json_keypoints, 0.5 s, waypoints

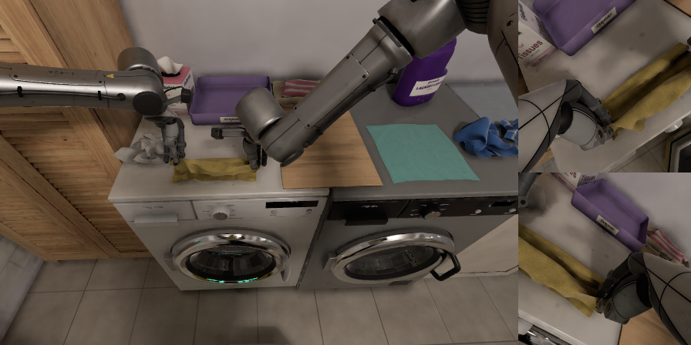R 595 15 51, -15 -1 -99, 99 1 -15, 0, tips 18 48 132, 25 60 135, 6 59 134, -11 57 131. L 593 220 72, -52 0 -85, -85 0 52, 0, tips 18 -46 133, 25 -60 135, 6 -58 134, -11 -54 132. Base. Head 0 49. Camera 135 1 548, 66 0 -76, 0 -100 0
{"right": {"points": [613.0, 15.6, 169.4, 585.1, 14.7, 52.3, 604.8, 14.9, 49.3], "thumb": [18.3, 47.6, 131.8], "index": [24.8, 60.5, 134.9], "middle": [6.0, 59.3, 134.2], "ring": [-11.2, 56.7, 131.1]}, "left": {"points": [656.1, 220.0, 174.4, 584.8, 219.8, 77.3, 601.9, 219.9, 66.9], "thumb": [17.9, -46.1, 133.0], "index": [24.9, -60.0, 135.5], "middle": [6.0, -57.7, 134.2], "ring": [-10.9, -53.7, 131.5]}, "base": [0.0, 0.0, 0.000], "head": [0.000, 0.851]}

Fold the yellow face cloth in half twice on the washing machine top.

{"right": {"points": [608.9, 15.6, 165.3, 578.7, 15.7, 48.7, 598.4, 15.7, 45.3], "thumb": [19.2, 59.4, 126.8], "index": [23.3, 51.2, 131.6], "middle": [6.0, 56.5, 133.0]}, "left": {"points": [642.3, 221.1, 170.7, 570.8, 221.1, 73.8, 587.9, 221.1, 63.3], "thumb": [18.9, -62.0, 126.8], "index": [22.7, -47.6, 130.6], "middle": [6.2, -54.9, 133.2], "ring": [-10.9, -54.1, 131.5]}, "base": [-0.2, 0.0, 0.000]}
